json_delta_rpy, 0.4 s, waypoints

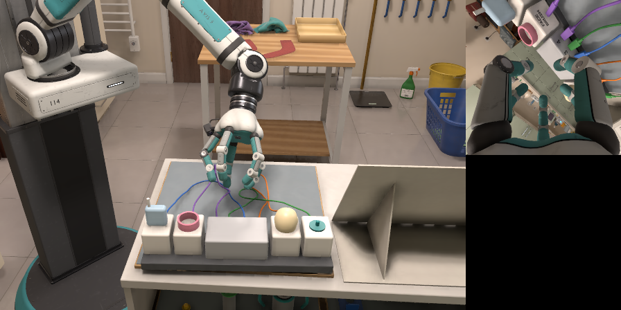R 724 92 1026, 42 -59 -69, 79 61 -4, 66, tips 0 -40 147, 39 -13 147, 24 33 147, -25 34 147, -37 -12 147. Base. Camera 1299 -414 1560, -64 56 -53, 67 75 0

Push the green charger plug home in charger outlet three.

{"arm": {"position": {"x": -13.5, "y": 8.8, "z": -33.0}, "rotation": {"roll": -7.1, "pitch": 2.5, "yaw": 11.2}, "grip": 0.25, "thumb": {"thumb_x": 0.0, "thumb_y": 11.8, "thumb_z": 0.0}, "index": {"index_x": -12.5, "index_y": 4.3, "index_z": 0.1}, "middle": {"middle_x": -9.8, "middle_y": -13.3, "middle_z": 0.1}, "ring": {"ring_x": 9.8, "ring_y": -13.5, "ring_z": 0.1}, "little": {"little_x": 10.6, "little_y": 3.5, "little_z": 0.0}}}
